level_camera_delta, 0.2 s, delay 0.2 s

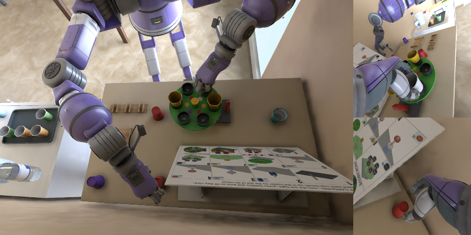R -153 619 32, 0 100 0, 53 0 -85, 60, tips 15 9 124, 24 84 125, 6 84 125, -10 40 66. L 30 605 367, 0 100 2, 74 -1 67, 36, tips 15 -20 124, 24 -72 125, 6 -71 125, -10 -41 63. Camera 721, -12 92 37, 99 13 0

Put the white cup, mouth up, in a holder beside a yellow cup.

R499527500500500500488t500506500i500493500m500493500r500500500 L500500500500501501502t500502500i500499500m500499500r500500500
